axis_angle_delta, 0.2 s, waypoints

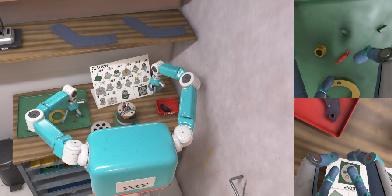R 576 -269 127, 0 1 -100, 34 94 1, 24, tips 0 -19 123, 19 0 123, 0 19 123, -19 0 123. L 518 288 41, -1 0 -100, -73 -69 1, 47, tips 0 30 111, 96 0 108, 0 -31 111, -94 0 111. Base. Camera -672 176 1555, 63 -20 -75, -21 -97 9

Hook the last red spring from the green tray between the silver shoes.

right position: 0.0 -0.1 0.0; rotation: -0.62 -0.65 0.44 0.2; gripper: 2.4; thumb: 0.0 0.0 0.0; index: -0.1 0.0 0.0; middle: 0.0 0.0 0.0; ring: 0.0 0.0 0.0
left position: 0.0 0.0 -0.6; rotation: 0.38 -0.77 0.52 0.2; gripper: 4.7; thumb: 0.0 -0.1 0.0; index: 0.0 0.0 0.0; middle: 0.0 0.1 0.0; ring: -0.3 0.0 -0.3
base: 0.0 0.0 0.0
